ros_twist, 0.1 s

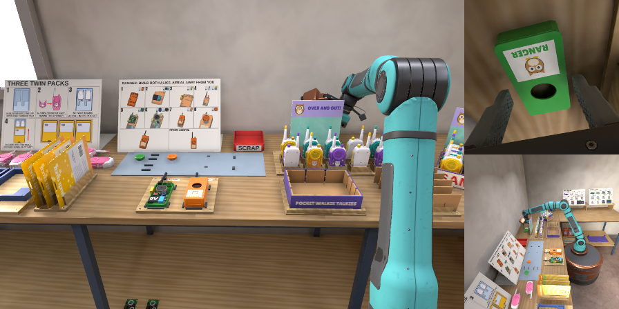R 535 646 32, -31 21 -93, -55 -83 0, 67. Base. Camera -413 -143 523, 47 77 -43, 85 -53 -2

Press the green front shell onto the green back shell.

twist: {linear: {x: 0.005, y: 0.002, z: -0.014}, angular: {x: 0.00, y: 0.00, z: 0.00}}
gripper: {position: 0.067}
cmd_vel: {linear: {x: 0.000, y: 0.000}, angular: {z: 0.00}}
